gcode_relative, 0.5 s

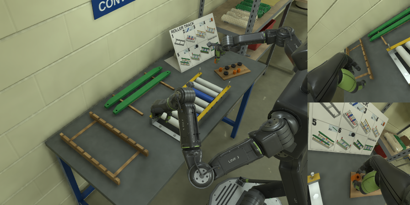R 591 -383 148, 0 0 -100, 64 -77 0, 6, tips 15 31 124, 16 61 125, 6 45 63, -10 42 56, -22 41 51. L 483 339 272, 0 0 -100, -99 -17 0, 17, tips 15 -24 125, 15 -69 126, 6 -43 74, -10 -40 66, -21 -39 60. Base. Camera -1 986 1156, 45 -55 -70, -77 -63 0

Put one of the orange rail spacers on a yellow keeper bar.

T1 G91 G1 X50.7 Y92.5 Z9.2 A0.0 B0.0 C0.0 S0.0
T2 G91 G1 X0.3 Y1.7 Z-0.6 A0.0 B0.0 C0.0 S17.2
